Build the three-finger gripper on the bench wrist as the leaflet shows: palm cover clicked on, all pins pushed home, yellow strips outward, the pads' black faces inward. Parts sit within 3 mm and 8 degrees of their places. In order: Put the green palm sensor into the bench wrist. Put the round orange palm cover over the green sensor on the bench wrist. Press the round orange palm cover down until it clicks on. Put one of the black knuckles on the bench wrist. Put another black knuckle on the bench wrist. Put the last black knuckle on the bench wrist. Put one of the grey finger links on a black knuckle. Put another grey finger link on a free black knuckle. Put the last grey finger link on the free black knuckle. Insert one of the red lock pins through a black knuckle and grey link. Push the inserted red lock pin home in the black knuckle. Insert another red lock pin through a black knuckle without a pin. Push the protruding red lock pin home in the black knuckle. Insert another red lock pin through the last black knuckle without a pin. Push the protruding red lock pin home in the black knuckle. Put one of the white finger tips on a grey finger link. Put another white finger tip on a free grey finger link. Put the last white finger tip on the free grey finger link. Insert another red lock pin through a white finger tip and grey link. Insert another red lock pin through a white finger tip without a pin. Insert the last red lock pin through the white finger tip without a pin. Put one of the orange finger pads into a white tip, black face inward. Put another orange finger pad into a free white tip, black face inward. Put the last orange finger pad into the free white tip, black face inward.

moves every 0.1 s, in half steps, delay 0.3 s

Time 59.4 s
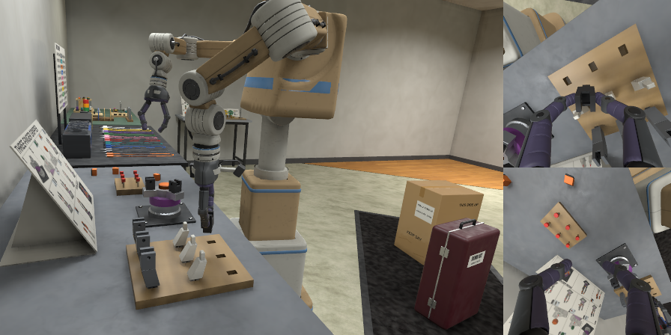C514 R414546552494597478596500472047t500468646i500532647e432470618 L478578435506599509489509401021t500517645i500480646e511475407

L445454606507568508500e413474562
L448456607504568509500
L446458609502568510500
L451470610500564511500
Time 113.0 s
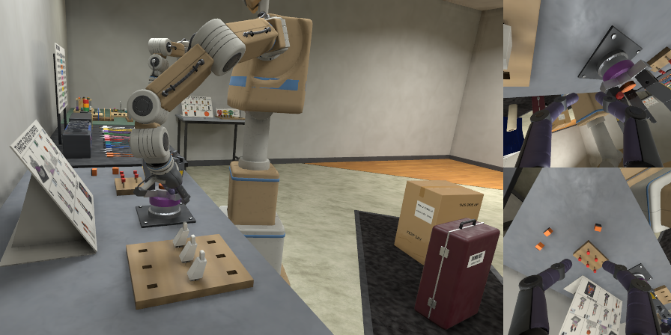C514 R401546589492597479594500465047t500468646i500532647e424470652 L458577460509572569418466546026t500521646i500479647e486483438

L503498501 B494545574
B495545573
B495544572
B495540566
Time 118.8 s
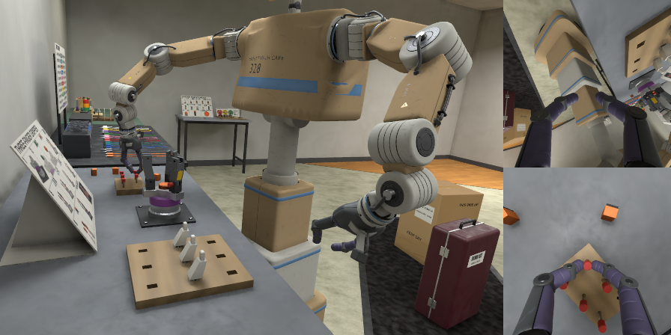C514 R393591568507597524595501469010t500487646i500514646e413485579 L546577407472572563406466497026t500521646i500479647e580483403

R515432479469494487500
R525426456450492481500
R536440434437488477500
R542464421432486480500
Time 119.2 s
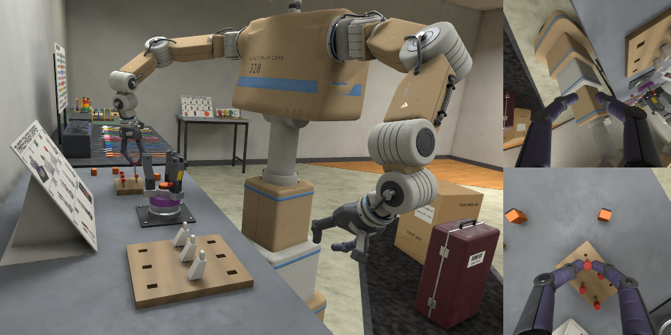C514 R394581566509598516596496471010t500487646i500513646e412478586 L546577407472572563406466497026t500521646i500479647e580483403

R544486416429484483500
R544500416426484486500
R546508415425484489500
R546512415424484492500
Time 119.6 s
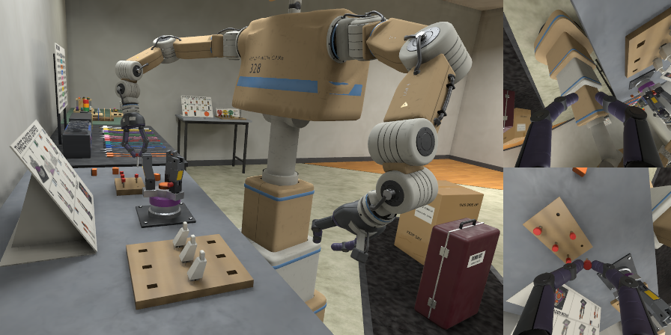C514 R401571550523593472595473487010t500487646i500513646e414474603 L546577408472572563406466497026t500521646i500479647e580483403

R550518414423484496500
R550524414426486499500
R546522421435490500500
R543520429444492501500
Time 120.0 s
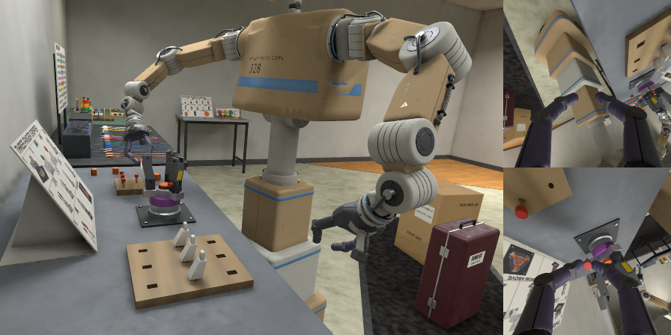C514 R411573529535564432593467517010t500487646i500513646e417484607 L546577408472572563406466497026t500521646i500479647e580483403

R532512451460496501500
R522504470475500501500
R512500487
hold
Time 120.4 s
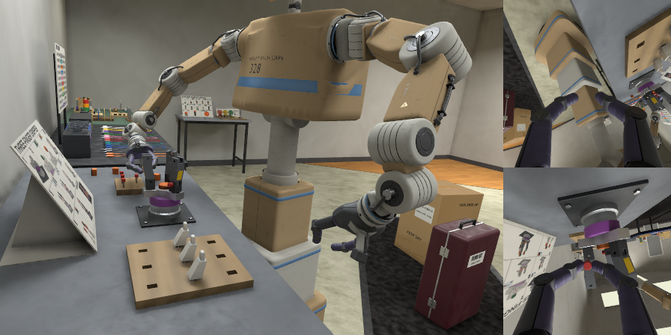C514 R420576512542530414591479537010t500487646i500513646e423504598 L545577408472572563406466497026t500521646i500479647e580483403

hold
hold
hold
hold
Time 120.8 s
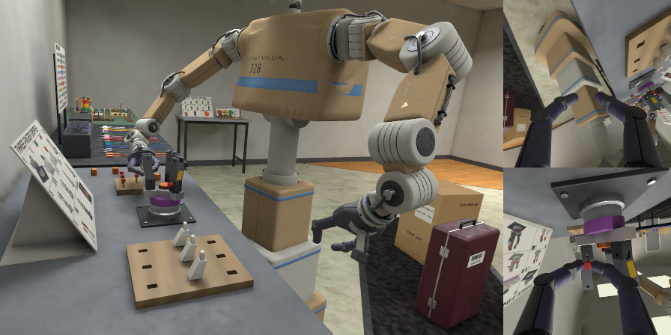C514 R421576509541524412591483538010t500487646i500513646e426510594 L546577408472572563406466497026t500521646i500479647e580483403

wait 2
L501496502
hold
R503500497500498500500
R505502491500494500500
R505500491
R506498493
R507498495
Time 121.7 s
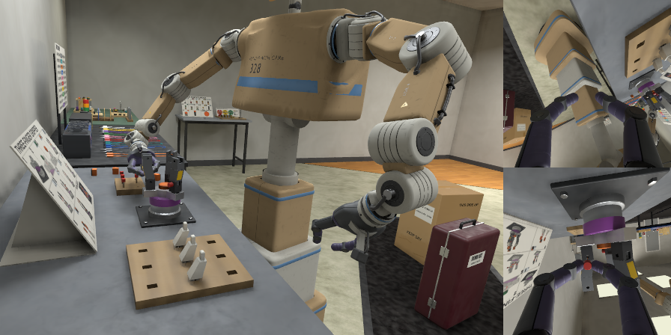C514 R422577508542524413590482539010t500487646i500513646e426511594 L546577407472572563406466497026t500521646i500479647e580483403

R506498493
R504496494
R503496497
R504498499
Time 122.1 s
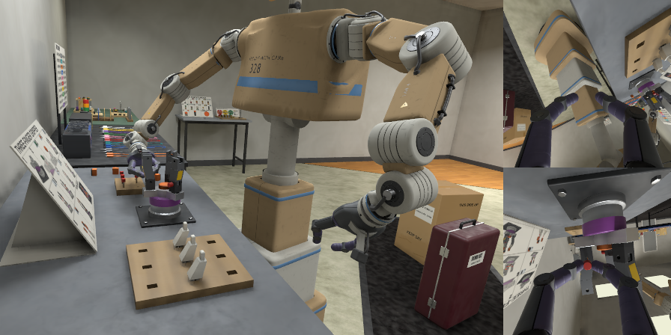C514 R423577506544524413590482540010t500487646i500513646e426511591 L546577407472572563406466497026t500521646i500479647e580483403

hold
hold
hold
hold
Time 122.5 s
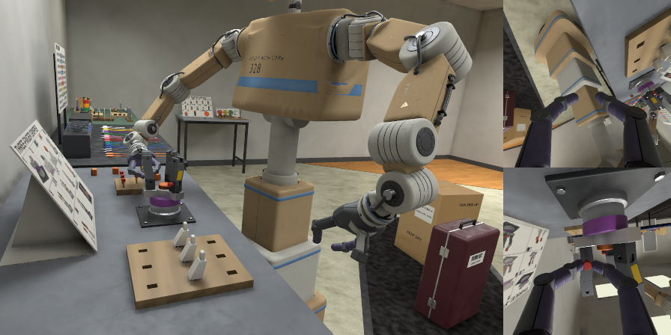C514 R423577505544524413590482540010t500487646i500513646e426511591 L546577407472572563406466497026t500521646i500479647e580483403

R502496495497498499500
R506496489496498500500
R508496488
R507496491
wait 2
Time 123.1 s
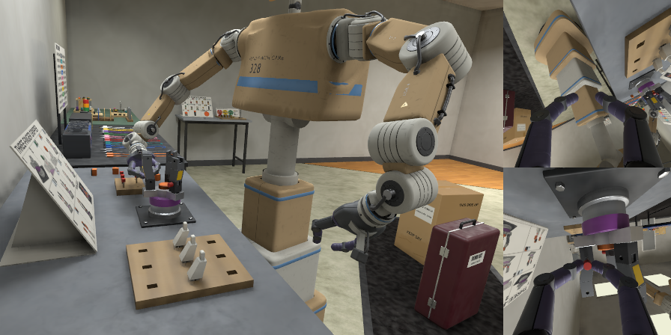C514 R424577504544523413589483541010t500487646i500513646e427512589 L546577407472572563406466497026t500521646i500479647e580483403

R501498502
hold
hold
Rt500505498i500494498
